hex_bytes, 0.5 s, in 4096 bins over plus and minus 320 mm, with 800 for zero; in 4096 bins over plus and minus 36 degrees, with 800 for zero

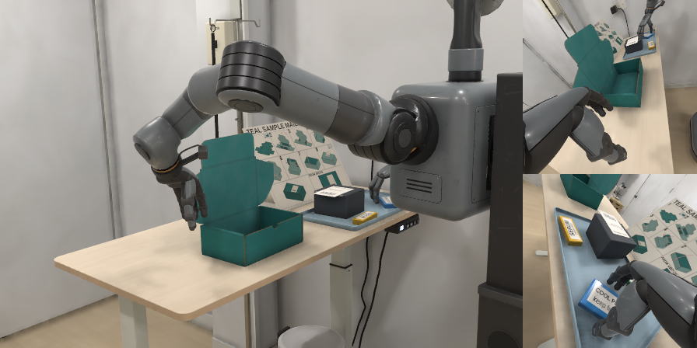R 405 483 1826, 0 100 -1, -100 0 0, 74, tips 17 1 123, 28 92 125, 6 92 125, -17 92 121. L -157 354 1227, 18 98 -2, -7 -1 -100, 70, tips 17 -3 124, 28 -90 125, 6 -90 125, -16 -90 121. Base. Camera 1392, -1 21 98, 100 3 0

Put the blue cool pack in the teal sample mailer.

80D7F38138008008003A080080080080080080080080080080080080080080080080080080043A800800800800800800800800800800800800800800800
